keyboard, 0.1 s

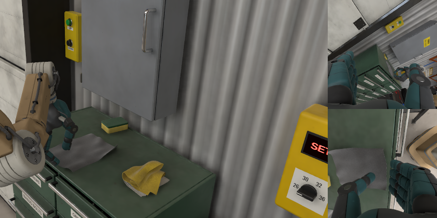R -299 580 928, 10 99 11, -66 15 -74, 42, tips 0 -35 180, 43 32 184, 14 32 184, -14 32 184, -43 32 184. L -847 533 1085, 89 3 46, 25 -87 -43, 156, tips 0 96 180, 43 -93 184, 14 -93 184, -14 -93 184, -43 -93 184. Camera 634, 4 40 92, 100 -9 0

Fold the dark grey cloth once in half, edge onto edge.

R> a2 f7 s1 z22
